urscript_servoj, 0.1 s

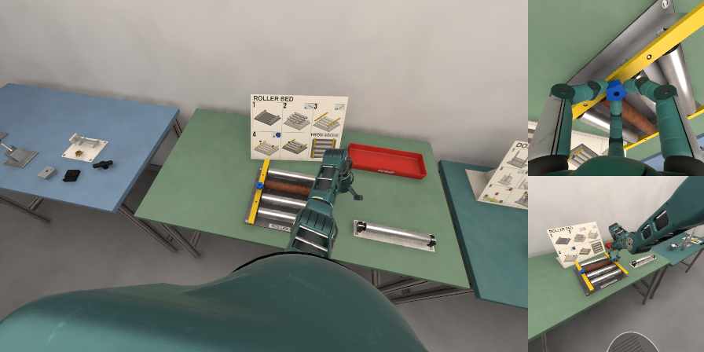R joints 2 36 54 -24 -76 -121, 582 -40 84, -12 17 -98, -51 83 21, 24, tips 0 -22 151, 18 11 151, -16 9 150. Torso joints 828. Base. Camera 99 27 861, 52 21 -83, 37 -93 0
servoj([0.0431, 0.6316, 0.9485, -0.4205, -1.3202, -2.1167])
rq_move(213)
set_thumb([0.000, -0.022, 0.151])
set_index([0.018, 0.011, 0.151])
set_middle([-0.016, 0.009, 0.150])
set_torso([0.828])
set_base([0.000, 0.000, 0.0000])

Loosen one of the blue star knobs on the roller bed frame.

servoj([0.0666, 0.5922, 1.0266, -0.2160, -1.1807, -2.6665])
rq_move(218)
set_thumb([0.000, 0.011, 0.131])
set_index([-0.020, -0.013, 0.117])
set_middle([0.020, -0.012, 0.119])
set_base([0.000, 0.000, -0.0006])
